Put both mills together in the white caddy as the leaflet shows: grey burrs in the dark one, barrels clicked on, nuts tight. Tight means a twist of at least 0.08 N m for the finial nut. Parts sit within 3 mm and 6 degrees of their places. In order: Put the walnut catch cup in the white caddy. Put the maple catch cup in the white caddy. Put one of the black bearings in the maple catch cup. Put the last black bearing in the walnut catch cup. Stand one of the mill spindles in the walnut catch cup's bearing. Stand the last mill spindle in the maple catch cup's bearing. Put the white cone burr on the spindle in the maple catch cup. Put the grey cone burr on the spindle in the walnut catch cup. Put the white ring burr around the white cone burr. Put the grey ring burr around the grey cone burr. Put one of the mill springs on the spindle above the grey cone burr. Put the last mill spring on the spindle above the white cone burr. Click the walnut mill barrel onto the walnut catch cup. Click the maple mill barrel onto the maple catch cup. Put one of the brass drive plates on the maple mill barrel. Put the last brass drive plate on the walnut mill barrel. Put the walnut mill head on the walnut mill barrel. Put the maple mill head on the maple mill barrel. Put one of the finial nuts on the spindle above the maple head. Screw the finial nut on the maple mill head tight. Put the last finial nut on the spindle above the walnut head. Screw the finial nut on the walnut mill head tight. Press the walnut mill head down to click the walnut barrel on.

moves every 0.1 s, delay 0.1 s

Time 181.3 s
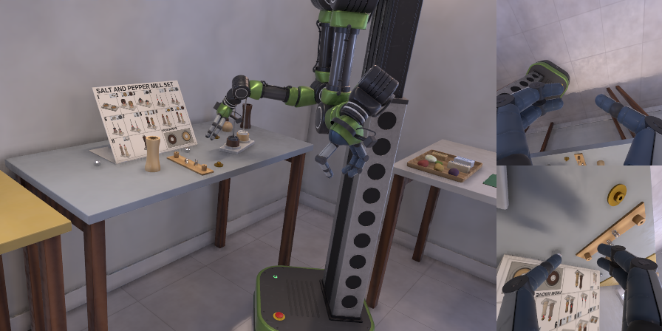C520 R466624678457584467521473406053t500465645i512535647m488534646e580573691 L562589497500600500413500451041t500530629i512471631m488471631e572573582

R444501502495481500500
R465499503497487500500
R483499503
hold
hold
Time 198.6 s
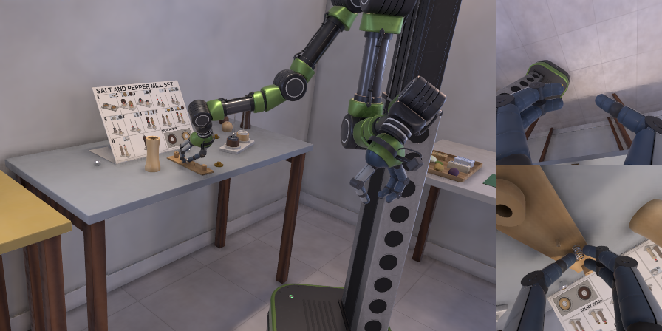C520 R451639646452582531416468456009t500487646i512513647m488513647e542560643 L575589463500600500412500452041t500530629i512471631m488471631e586573548

Ri500500499m500494499
Rt500504498i500496498m500498499
Rt500508497i500494498m500497498
Rt500509497i500493498m500498498
Rt500507498m500498499
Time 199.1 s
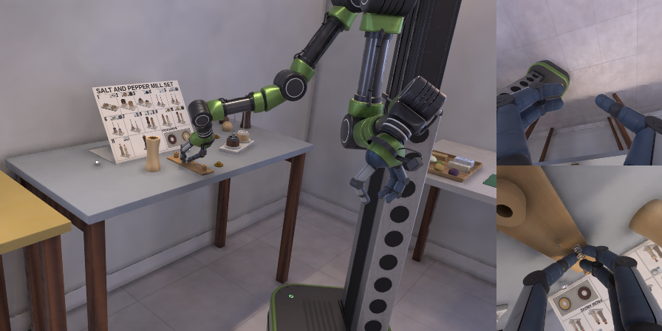C520 R451639646452582531416468456004t500490646i512513647m488507646e542560643 L575589463500600500412500452041t500530629i512471631m488471631e586573548

Rt500505498i500492497
hold
R501498501
R501496501
R501494501
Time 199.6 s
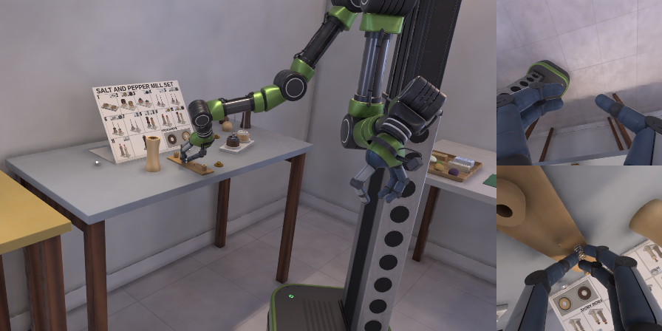C520 R451639646452582531416468456001t500491645i512514647m488505645e542560643 L575589463500600500412500452041t500530629i512471631m488471631e586573548

R501491501
R501483501
R502473503500499500500
R507463514500494500500
R513456528500489500500
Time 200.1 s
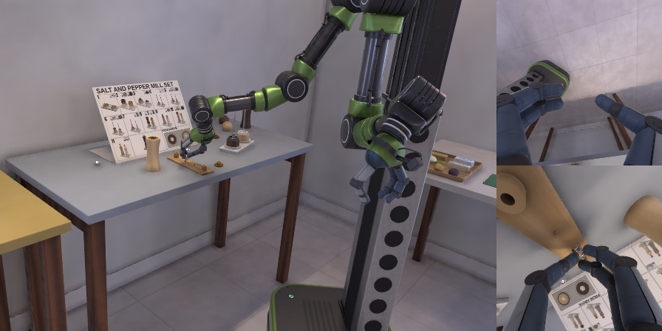C520 R451634646452582531416467456001t500491645i512514647m488505645e544561644 L575589463500600500412500452041t500530629i512471631m488471631e586573548

R520453543500483500500
R525454553501480500500
R527455559501478500500
R528456561501477499500
R528456561501477499500
